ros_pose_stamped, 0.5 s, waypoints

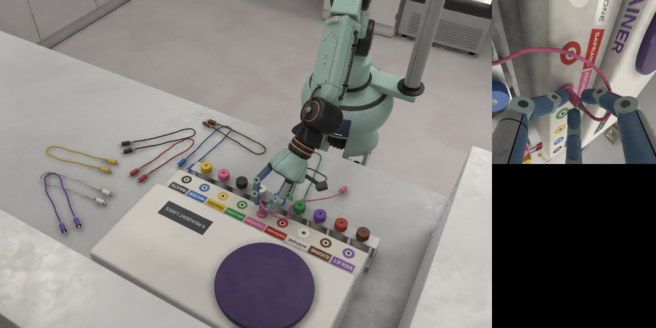R 678 59 146, 59 -23 -77, 69 -35 63, 20, tips 0 -16 146, 16 10 146, -16 9 146. Base. Camera 1360 392 1027, -62 -35 -70, -50 86 1
pose: {position: {x: 0.6781, y: 0.0587, z: 0.1461}, orientation: {x: 0.798, y: 0.500, z: 0.201, w: 0.271}}
gripper: {position: 0.0197}
thumb: {thumb_x: 0.0000, thumb_y: -0.0161, thumb_z: 0.1464}
index: {index_x: 0.0162, index_y: 0.0096, index_z: 0.1464}
middle: {middle_x: -0.0161, middle_y: 0.0091, middle_z: 0.1463}
base: {forward: 0.0000, left: 0.0000, turn_left: 0.000}

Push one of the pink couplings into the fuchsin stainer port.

pose: {position: {x: 0.6806, y: 0.0580, z: 0.1533}, orientation: {x: 0.798, y: 0.500, z: 0.201, w: 0.271}}
gripper: {position: 0.0212}
thumb: {thumb_x: 0.0000, thumb_y: -0.0189, thumb_z: 0.1464}
index: {index_x: 0.0157, index_y: 0.0095, index_z: 0.1464}
middle: {middle_x: -0.0161, middle_y: 0.0093, middle_z: 0.1462}
base: {forward: -0.0002, left: 0.0002, turn_left: 0.000}
